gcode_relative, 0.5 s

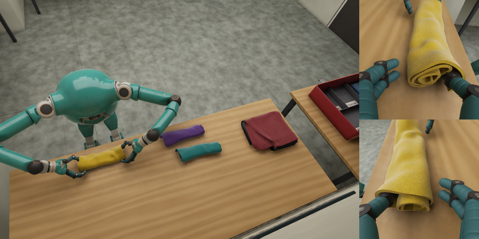R 460 -124 833, 3 82 -58, 100 -5 -2, 66, tips 0 -42 146, 12 41 147, -12 41 147. L 467 112 833, -3 -81 -58, -100 2 2, 67, tips 0 42 145, 12 -41 147, -12 -41 147. Base. Camera 1097 113 2130, -48 27 -83, 37 92 8

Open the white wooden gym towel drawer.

T1 G91 G1 X-0.1 Y-15.7 Z1.6 A0.0 B0.7 C0.4 S65.9
T2 G91 G1 X-0.5 Y16.0 Z1.4 A0.0 B0.0 C0.0 S66.3
